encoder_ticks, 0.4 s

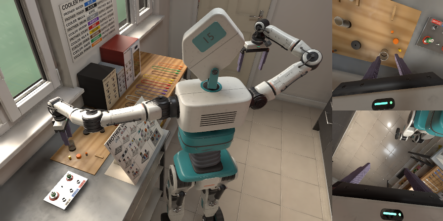R joints -4 124 34 107 -49 102 -146, 330 -345 417, 0 0 -100, 0 100 0, 128. L joints 78 103 -92 66 98 -79 45, 218 743 113, 0 -1 -100, -99 13 0, 53. Torso joints 394. Base. Camera -815 407 1156, 74 -16 -65, -19 -98 3
1999,3455,2432,3270,1495,3214,384,128,2941,3224,996,2801,3166,1150,2555,53,394,0,0,2048

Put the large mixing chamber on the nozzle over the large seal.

2000,3454,2432,3270,1495,3214,384,128,2923,3177,958,2763,3193,1199,2646,54,395,0,0,2048
